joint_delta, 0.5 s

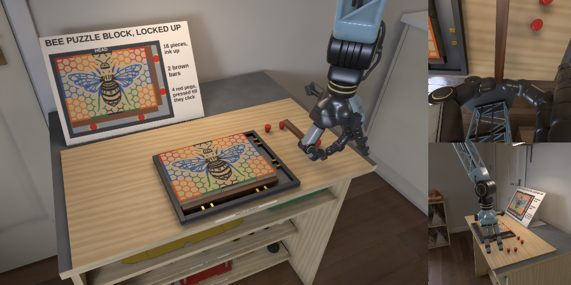R joints -2 41 -35 124 47 29 40, 527 -251 75, -1 -3 -100, -32 -95 3, 7, tips 0 -18 159, 30 108 170, 0 13 160, -30 102 174. Torso joints 505. Camera 263 371 591, 58 -54 -62, -68 -74 1

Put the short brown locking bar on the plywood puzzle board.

R619524510471491485408493t500516489i500500500m500477485r500506496
